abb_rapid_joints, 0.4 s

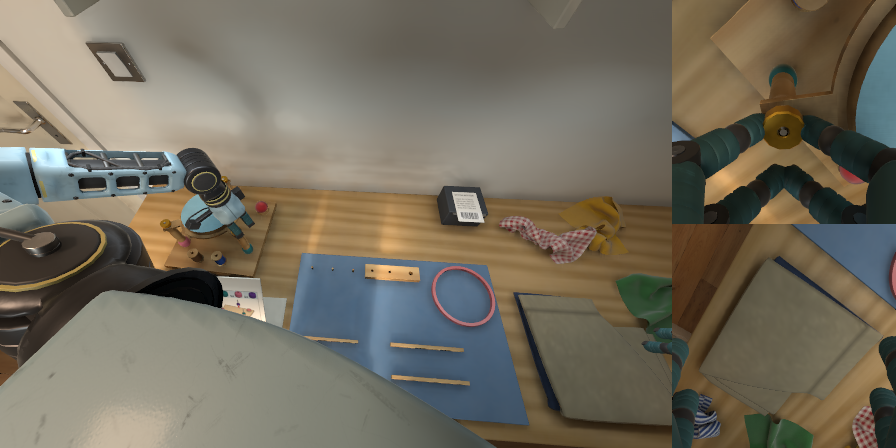R joints 60 95 -64 113 91 -85 -41, 378 -440 282, 0 0 -100, 50 87 1, 112, tips 19 -66 131, 19 66 131, -19 66 131, -19 -66 131. L joints 71 101 -105 121 74 -55 -84, 309 428 139, 8 -2 -100, 30 96 0, 14, tips 18 15 130, 19 -15 131, -19 -4 130, -19 5 130. Torso joints 809. Base. Head 29 57. Camera 112 32 715, 47 26 -84, 48 -88 0
T_ROB_R: MoveAbsJ [59.7,94.5,-63.6,112.8,90.7,-85.3,-41.4], vmax, fine, tool0;
T_ROB_R: g_MoveTo 111.7;
T_ROB_R: Set_thumb [18.6,-65.9,131.1];
T_ROB_R: Set_index [18.6,65.7,131.2];
T_ROB_R: Set_middle [-18.6,65.7,131.2];
T_ROB_R: Set_ring [-18.6,-65.7,131.2];
T_ROB_L: MoveAbsJ [71.0,101.4,-104.9,120.9,73.9,-54.6,-83.6], vmax, fine, tool0;
T_ROB_L: g_MoveTo 13.6;
T_ROB_L: Set_thumb [18.2,14.6,129.5];
T_ROB_L: Set_index [18.6,-15.2,131.0];
T_ROB_L: Set_middle [-18.6,-4.0,130.4];
T_ROB_L: Set_ring [-18.6,5.0,129.7];
Set_torso [808.9];
Set_base [0.0,0.0,0.0];
Set_head [28.6,57.3];

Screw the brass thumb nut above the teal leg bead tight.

T_ROB_R: MoveAbsJ [59.7,94.5,-63.6,112.8,90.7,-85.4,-41.3], vmax, fine, tool0;
T_ROB_L: MoveAbsJ [69.6,101.3,-103.9,120.7,75.6,-54.4,-99.6], vmax, fine, tool0;
T_ROB_L: g_MoveTo 0.6;
T_ROB_L: Set_thumb [18.2,7.0,127.1];
T_ROB_L: Set_index [18.6,1.7,124.5];
T_ROB_L: Set_middle [-18.6,8.0,123.2];
T_ROB_L: Set_ring [-18.6,-6.5,124.1];
Set_base [0.0,-0.1,0.0];
Set_head [28.6,57.2];
